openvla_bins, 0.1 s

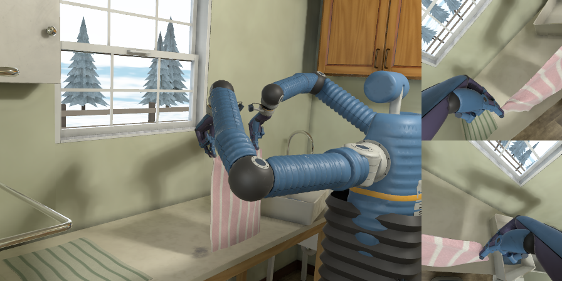R 192 25 1707, 0 100 4, -39 -4 92, 0, tips 16 32 144, 15 45 143, 6 38 72, -9 36 58. L 5 49 1502, 13 99 -1, 72 -10 -68, 0, tips 17 -33 144, 15 -49 142, 6 -38 67, -9 -35 57. Camera 703, 5 -99 -16

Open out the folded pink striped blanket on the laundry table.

128 128 128 128 128 128 0 128 128 128 128 128 128 128 128 128 128 128 128 128 127 128 128 128 128 0 128 128 128 128 128 128 128 128 128 128 128 128
